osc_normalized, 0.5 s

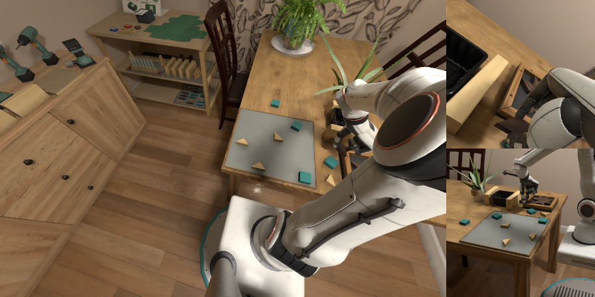R 506 -246 85, 0 2 -100, -6 -100 -2, 14, tips 21 41 177, 22 90 178, 9 64 89, -14 60 80, -31 59 72. Base. Camera 7 174 668, 50 14 -85, 27 -96 0

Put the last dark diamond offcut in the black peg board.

[-0.123, -0.628, -0.031, 0.067, -0.110, 0.073, 1.00, 0.000, 0.000, 0.000, 0.000, 0.000, 0.000, 0.000, 0.000, 0.000, 0.000, 0.000, 0.000, 0.000, 0.000, 0.000, 0.000, 0.000, 0.000]
